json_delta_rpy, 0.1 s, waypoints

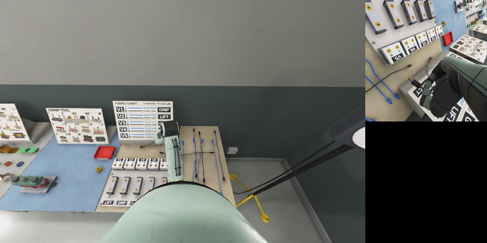R 558 90 224, 56 -32 -76, -6 90 -42, 0, tips 23 47 129, 25 62 131, 8 54 76, -13 52 67. Base. Head 0 49. Camera 108 0 903, 66 0 -75, 0 -100 0

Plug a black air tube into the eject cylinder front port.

{"arm": {"position": {"x": -1.6, "y": 5.2, "z": 20.0}, "rotation": {"roll": 0.3, "pitch": -3.0, "yaw": -2.6}, "thumb": {"thumb_x": 3.5, "thumb_y": 22.7, "thumb_z": -15.1}, "index": {"index_x": 4.8, "index_y": -20.2, "index_z": -15.0}, "middle": {"middle_x": 0.0, "middle_y": 0.1, "middle_z": 0.1}, "ring": {"ring_x": 0.0, "ring_y": -0.7, "ring_z": 0.4}}, "base": {"forward": -0.1, "left": 0.0, "turn_left": 0.0}}
